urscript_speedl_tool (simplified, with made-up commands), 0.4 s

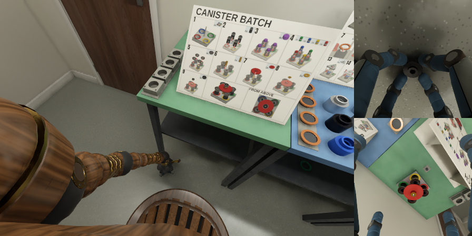R 424 114 539, 0 100 0, -95 0 31, 195, tips 0 -110 179, 109 0 179, 0 109 179, -109 0 179. L -92 1301 383, 0 100 0, 85 0 -53, 37, tips 0 27 179, 28 0 179, 0 -29 179, -28 0 179. Base. Camera 1320, 0 82 57, 100 0 0

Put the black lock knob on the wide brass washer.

right: speedl(in_tool([0.000, 0.000, 0.000, 0.00, 0.00, 0.00]), a=5)
right: rq_move(0)
right: set_thumb([0.000, 0.000, 0.000])
right: set_index([0.000, 0.000, 0.000])
right: set_middle([0.000, 0.000, 0.000])
right: set_ring([0.000, 0.000, 0.000])
left: speedl(in_tool([-0.001, 0.000, 0.004, 0.00, 0.00, 0.00]), a=5)
left: rq_move(202)
left: set_thumb([0.000, 0.004, 0.000])
left: set_index([0.000, 0.000, 0.000])
left: set_middle([0.000, 0.000, 0.000])
left: set_ring([-0.001, 0.000, 0.003])
set_base([0.000, 0.000, 0.000])
